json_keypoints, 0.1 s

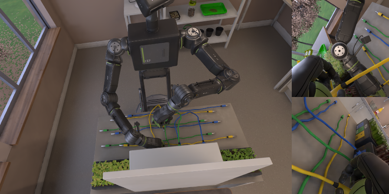R 546 -46 20, 23 14 -96, 0 99 15, 2, tips 17 34 107, 18 57 109, 7 45 63, -10 43 56, -22 42 51. L 502 -12 263, 36 1 -93, 0 100 1, 1, tips 19 -35 106, 18 -57 107, 7 -45 62, -10 -42 56, -22 -42 51. Base. Camera 830 -43 1035, -56 -4 -83, 7 99 -10
{"right": {"points": [518.6, -63.0, 135.3, 546.1, -57.1, 18.1, 546.1, -34.8, 21.4], "thumb": [16.9, 33.7, 107.2], "index": [18.2, 57.3, 109.0], "middle": [6.7, 45.0, 62.6], "ring": [-9.9, 43.2, 56.0], "little": [-21.7, 41.6, 50.6]}, "left": {"points": [458.5, -12.4, 374.5, 502.0, -0.9, 262.8, 501.9, -22.2, 262.6], "thumb": [18.6, -34.9, 105.7], "index": [18.5, -57.1, 107.4], "middle": [6.6, -45.1, 62.5], "ring": [-10.1, -42.5, 56.0], "little": [-21.7, -41.7, 51.2]}, "base": [0.0, 0.0, 0.000]}

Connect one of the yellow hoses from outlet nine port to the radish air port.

{"right": {"points": [525.7, -62.8, 137.3, 553.4, -56.0, 20.3, 553.5, -35.9, 23.2], "thumb": [18.4, 53.2, 93.6], "index": [22.3, 39.4, 96.2], "middle": [6.8, 45.0, 62.5], "ring": [-10.0, 43.4, 56.0], "little": [-21.3, 41.7, 50.5]}, "left": {"points": [458.5, -12.4, 374.7, 501.9, -1.6, 262.9, 501.8, -21.6, 262.8], "thumb": [19.5, -50.9, 96.7], "index": [22.4, -41.3, 96.7], "middle": [6.6, -45.2, 62.4], "ring": [-10.5, -42.0, 56.5], "little": [-21.2, -41.2, 51.5]}, "base": [0.2, 0.0, 0.000]}
